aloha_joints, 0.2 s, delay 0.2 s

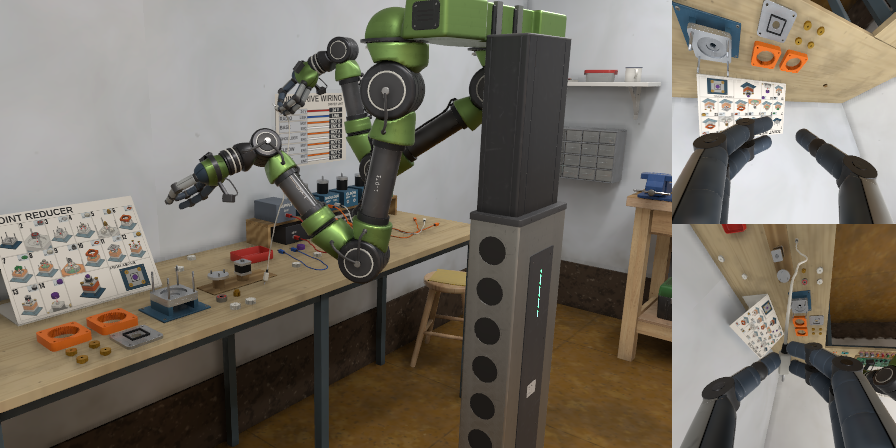R joints -25 48 120 -5 -104 -139, 592 65 1362, 30 54 -79, -95 17 -24, 6, tips 0 -12 145, 12 12 146, -12 11 146. L joints 23 3 137 -46 -80 -98, 494 497 1170, 69 41 -60, -34 91 24, 25, tips 0 21 145, 12 -21 146, -12 -20 146. Torso joints 678. Base. Camera -689 1268 1443, 65 -73 -24, -75 -67 0
[0.400, 0.056, 2.398, -0.801, -1.403, -1.706, 0.20, 0.000, 0.021, 0.145, 0.012, -0.021, 0.146, -0.012, -0.020, 0.146, -0.439, 0.833, 2.093, -0.086, -1.814, -2.434, 0.05, 0.000, -0.012, 0.145, 0.012, 0.012, 0.146, -0.012, 0.011, 0.146, 0.678, 0.000, 0.000, 0.000]

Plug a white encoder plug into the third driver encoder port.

[0.400, 0.057, 2.398, -0.801, -1.404, -1.706, 0.19, 0.000, 0.022, 0.145, 0.012, -0.021, 0.146, -0.012, -0.020, 0.146, -0.432, 0.989, 2.054, -0.083, -1.892, -2.398, 0.00, 0.000, 0.002, 0.139, 0.012, 0.002, 0.142, -0.012, -0.001, 0.142, 0.678, 0.000, 0.000, 0.000]
